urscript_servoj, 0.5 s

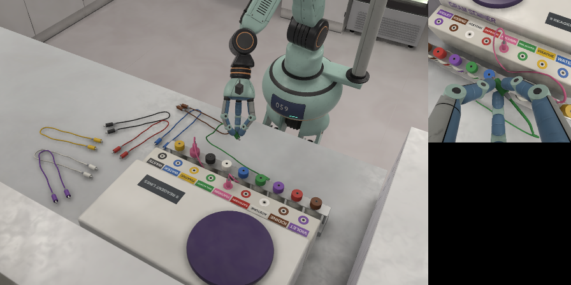R joints 8 11 112 58 26 39, 565 12 212, 59 28 -76, 2 -94 -33, 12, tips 0 -16 147, 12 4 147, -12 4 147. Torso joints 298. Base. Camera 1360 392 1027, -62 -35 -70, -50 86 1
servoj([0.1369, 0.1896, 1.9614, 1.0100, 0.4453, 0.6883])
rq_move(234)
set_thumb([0.000, -0.016, 0.147])
set_index([0.012, 0.004, 0.147])
set_middle([-0.012, 0.004, 0.147])
set_torso([0.298])
set_base([0.000, 0.000, 0.0000])

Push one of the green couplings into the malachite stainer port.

servoj([0.0761, 0.2336, 1.8183, 0.5189, 0.4419, 0.8831])
rq_move(255)
set_thumb([0.000, -0.015, 0.146])
set_index([0.001, 0.003, 0.143])
set_middle([-0.002, 0.003, 0.143])
set_base([0.000, 0.000, -0.0004])
